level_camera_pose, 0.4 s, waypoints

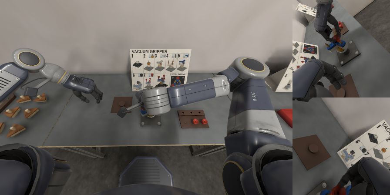R -16 421 269, 7 100 6, -39 -3 92, 9, tips 15 30 124, 16 62 125, 6 45 62, -10 43 56, -22 42 51. L -262 385 281, 0 100 0, -100 0 -9, 35, tips 16 -22 125, 24 -72 126, 7 -72 125, -10 -40 66, -21 -39 60. Base. Head 0 52. Camera 587, 0 79 61, 100 0 0
R496605317507600506461497592009t500500500i500500500m500500500r500500500l500500500 L434596320500600500400500491035t500500500i500500500m500500500r500500500l500500500 B500500500 E500500

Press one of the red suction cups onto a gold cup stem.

R496604317506600507461496592000t504519494i503483494r500499500l501499500 Li500501500r500500499
